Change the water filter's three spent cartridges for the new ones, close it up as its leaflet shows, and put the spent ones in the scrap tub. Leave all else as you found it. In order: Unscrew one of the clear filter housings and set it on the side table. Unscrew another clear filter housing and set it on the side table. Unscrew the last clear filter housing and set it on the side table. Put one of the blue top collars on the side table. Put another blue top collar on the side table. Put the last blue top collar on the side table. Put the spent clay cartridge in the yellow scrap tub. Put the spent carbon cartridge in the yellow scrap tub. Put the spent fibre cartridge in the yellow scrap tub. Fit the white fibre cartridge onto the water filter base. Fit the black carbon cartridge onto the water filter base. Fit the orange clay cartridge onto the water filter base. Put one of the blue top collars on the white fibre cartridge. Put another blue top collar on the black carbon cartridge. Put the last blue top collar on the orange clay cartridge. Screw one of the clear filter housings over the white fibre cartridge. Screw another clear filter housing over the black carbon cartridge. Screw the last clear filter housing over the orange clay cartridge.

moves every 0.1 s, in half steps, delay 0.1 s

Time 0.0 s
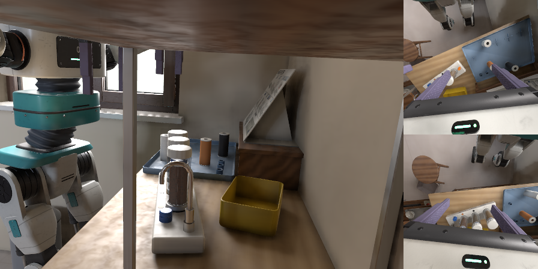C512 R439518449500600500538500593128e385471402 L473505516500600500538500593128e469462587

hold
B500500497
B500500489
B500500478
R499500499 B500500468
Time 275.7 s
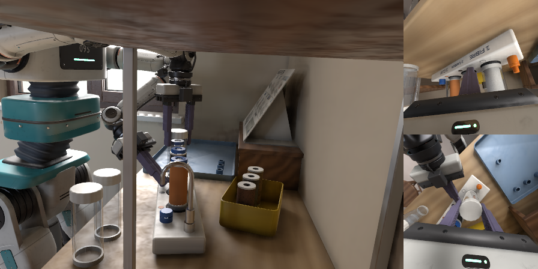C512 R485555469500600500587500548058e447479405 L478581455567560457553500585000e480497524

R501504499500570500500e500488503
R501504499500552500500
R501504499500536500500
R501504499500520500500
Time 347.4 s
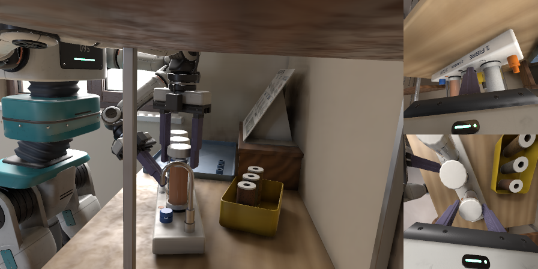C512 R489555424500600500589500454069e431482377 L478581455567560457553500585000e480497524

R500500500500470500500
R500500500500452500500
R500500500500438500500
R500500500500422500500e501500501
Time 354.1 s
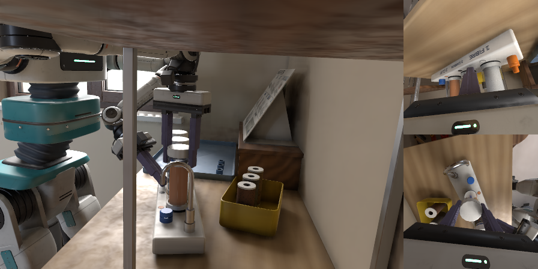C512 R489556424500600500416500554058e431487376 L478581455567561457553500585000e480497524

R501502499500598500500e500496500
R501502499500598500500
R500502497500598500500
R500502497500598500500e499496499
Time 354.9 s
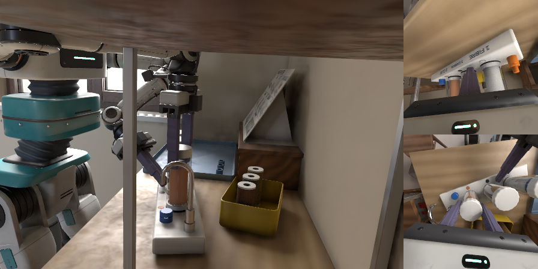C512 R489556424500600500547500588058e431485376 L478581455567560457553500585000e480496524

R500502500500598500500
R500502500500598500500
R500502500500598500500e499492499
R501502499500596500500
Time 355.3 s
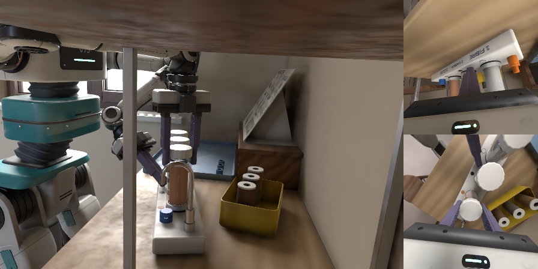C512 R489556424500600500594500534058e431484377 L478581455567560457553500585000e480497524

R501502499500586500500
R501502499500570500500
R501502499500552500500
R501502499500538500500
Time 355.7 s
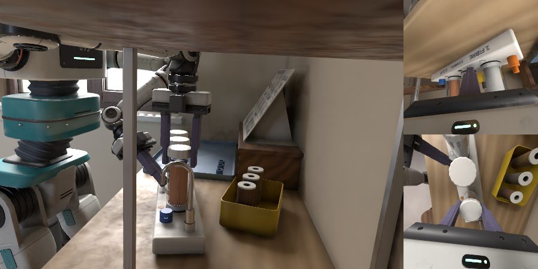C512 R489556424500600500596500471058e431483377 L478581455567560457553500585000e480496524

R501502499500520500500e499492501
R501500499500506500500
hold
hold
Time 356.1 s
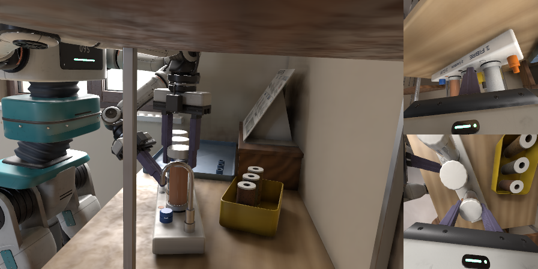C512 R489556424500600500589500455058e431482377 L478581455567560457553500585000e480497524

R501500499500500500514
R501500499500500500511
hold
hold
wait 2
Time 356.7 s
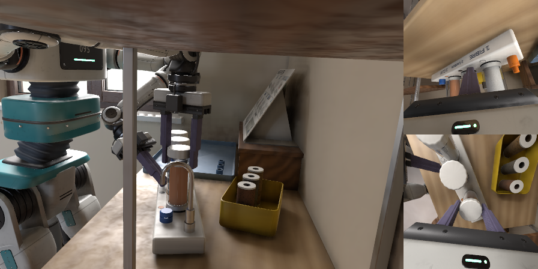C512 R489556424500600500589500454069e431482377 L478581455567560457553500585000e480497524

hold
hold
R501502501500486500500
R501502501500470500500
R500500500500454500500
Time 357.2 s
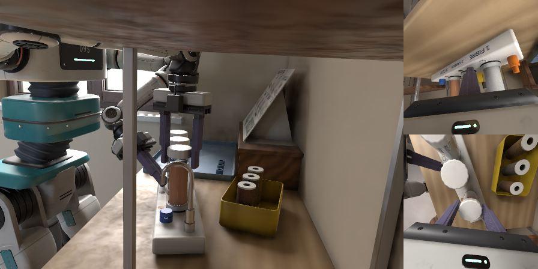C512 R489556424500600500592500461069e431482377 L478581455567560457553500585000e480497524

R500500500500440500500
R500500500500424500500
R500500500500412500500e500500500
R501500499500406500500
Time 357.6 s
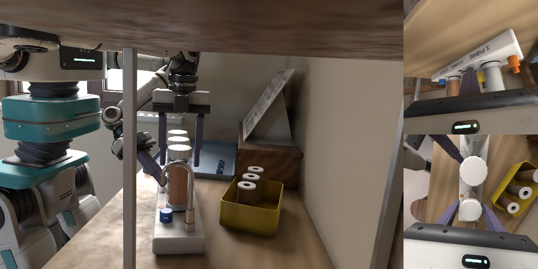C512 R489556424500600500599500510069e431484377 L478581455567560457553500585000e480497524

R500500500500404500500
R499502499500404500500
R499502499500404500500e500500500
R500502500500404500500
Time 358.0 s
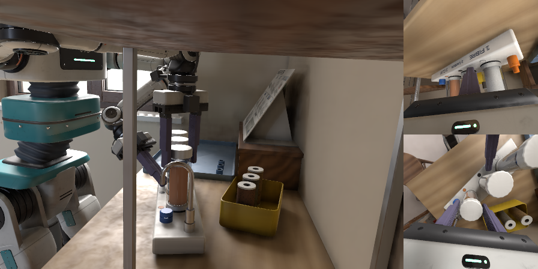C512 R489556424500600500568500574069e431485376 L478581455567560457553500585000e480497524

R501500501500406500500
R501502499499418501500
R501502499500432500500
R500500500500450500500e500496500
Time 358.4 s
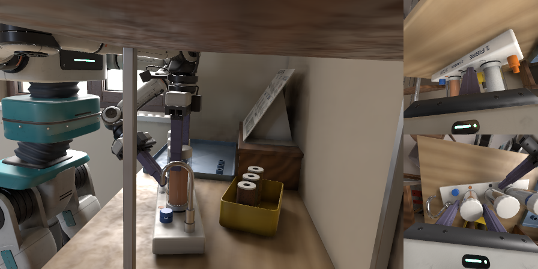C512 R489556424500600500509500600069e431486376 L478581455567560457553500585000e480497524

R500500500500466500500
R501500501500480500500
hold
hold
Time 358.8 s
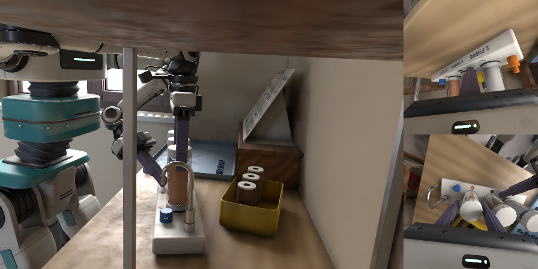C512 R489556424500600500486500599069e431486376 L478581455567560457553500585000e480497524

hold
R500500500500502500495
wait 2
R500500500500500500495
hold
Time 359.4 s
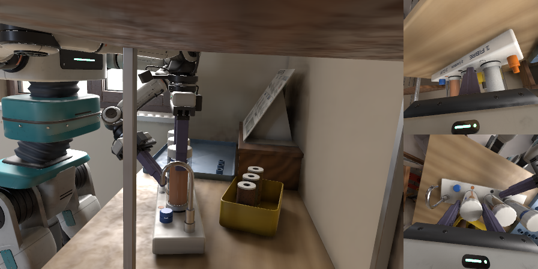C512 R489556424500600500486500599064e431486376 L478581455567560457553500585000e480497524

R501500499500500500495
hold
R501502499500500500495
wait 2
R501502499500512500500
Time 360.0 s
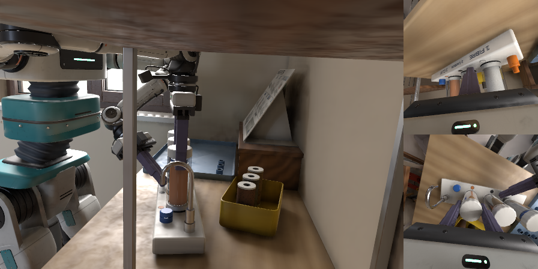C512 R489556424500600500486500599058e431486376 L478581455567560457553500585000e480497524

R501502499500528500500
R501502499500544500500
R500502497500558500500
R500502497500574500500e500494500
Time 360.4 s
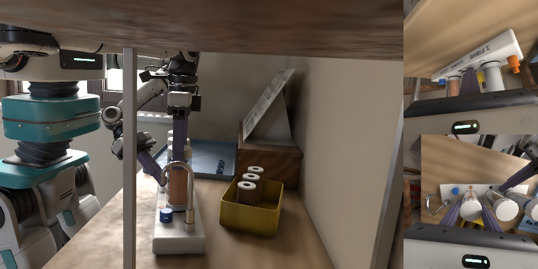C512 R489556424500600500511500599058e431486376 L478581455567560457553500585000e480497524

R500502497500586500500
R500502497500592500500
R501502499500592500500
R501502499500584500500e500490503
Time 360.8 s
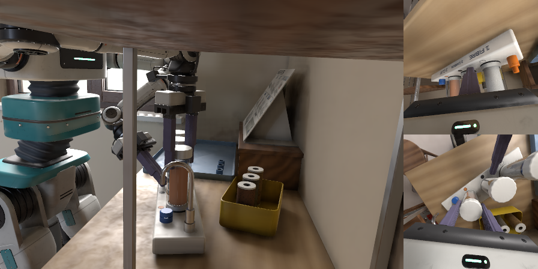C512 R489556424500600500569500573058e431485376 L478581455567560457553500585000e480497524

R500502497500572500500
R500502497500558500500
R501502499500544500500
R501502499500532500500
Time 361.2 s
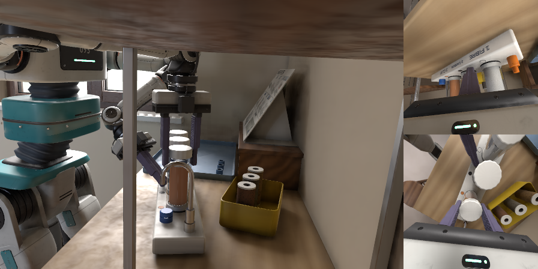C512 R489556424500600500595500531058e431484377 L478581455567560457553500585000e480497524

R501502499500524500500
R500502497500520500500
R500502497500520500500
R500502497500520500500
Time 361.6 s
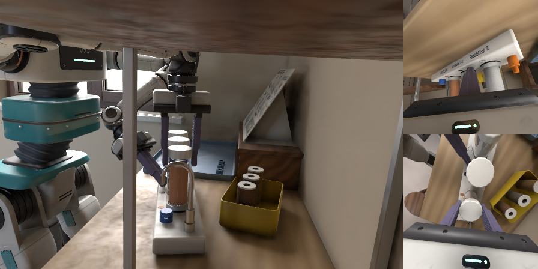C512 R489556424500600500599500515058e431484377 L478581455567560457553500585000e480497524

R500502497500522500500
R500502497500524500500
R500502497500524500500
R499502499500518500500
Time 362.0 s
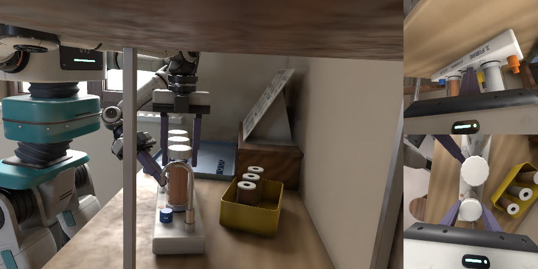C512 R489556424500600500600500503059e431484377 L478581455567560457553500585000e480497524

hold
hold
R499500499501504501500
R499498499501502501500
R501496499
R501494499
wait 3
R501494499500502500515
R501494499500500500514
hold
hold
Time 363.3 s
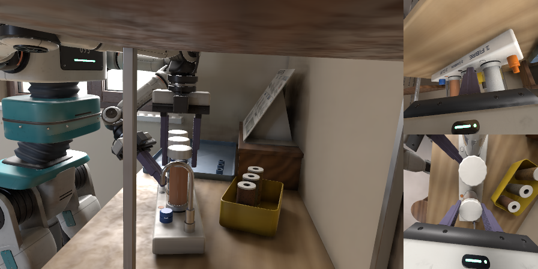C512 R489556424500600500600500499058e431484377 L478581455567560457553500585000e480497524

hold
R500498500501500501500
hold
hold
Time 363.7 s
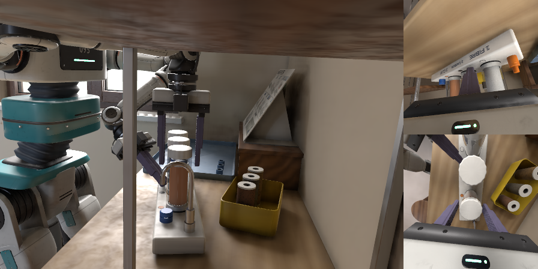C512 R489555424500600500600500499072e431484377 L478581455567560457553500585000e480497524

R501490501 L496498504
R501478501 L493490507
R500462500 L490478507
R499448499e496470501 L486466509
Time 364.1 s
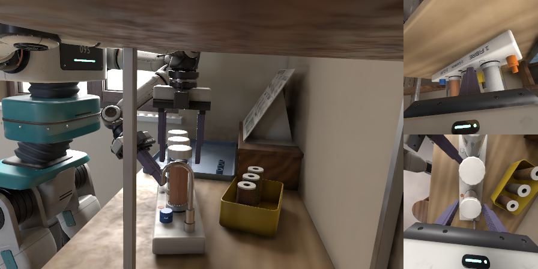C512 R489553424500600501600500499072e431483377 L478580456567561458553500585000e480496524

R496438499 L479454513
R489440500500496500500 L476444518
R476452499500490500500 L473444527504500504500
R462466493500486500511 L478446534507500510500
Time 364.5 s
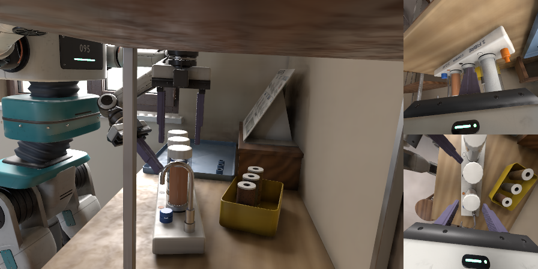C512 R488541424500600501600500500072e429477377 L473571459567561458553500585000e480490526

R443478492500480500500 L483456540510498516500
R428484490499474501522 L487466544513498521500
R417488488499468501500 L489470551516498524500
R411490488501468501525e443496461 L489468557516500527525
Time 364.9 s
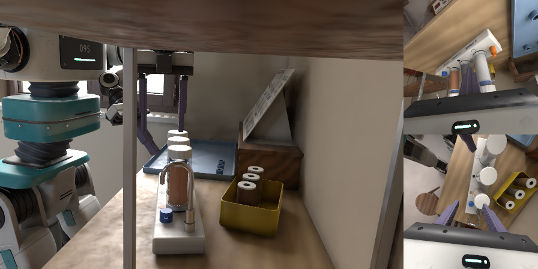C512 R476535422500600500599500515081e422475370 L469561467559571463553500585000e481479536

R411490488501468501500 L489466559517500528500
R411488488500468503511 L492466559519498530540
R411488488500466503500 L490466561519498530540
R415488489499468501511 L489466559519500530540
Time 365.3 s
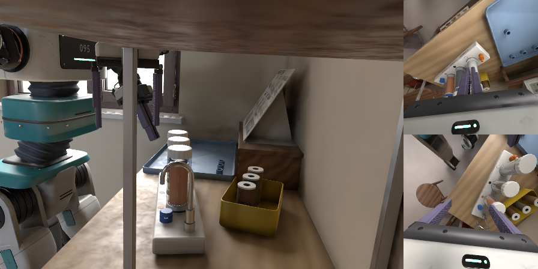C512 R457532419501600501592499539117e409475362 L467553480543586473552500585015e478468556

R424490492499472501500 L489468559517500528540
R436492493500476503500 L492470557518498527540
R456496493500484503500 L493474550516498524526
R473498496500490503500 L496476541513498521533
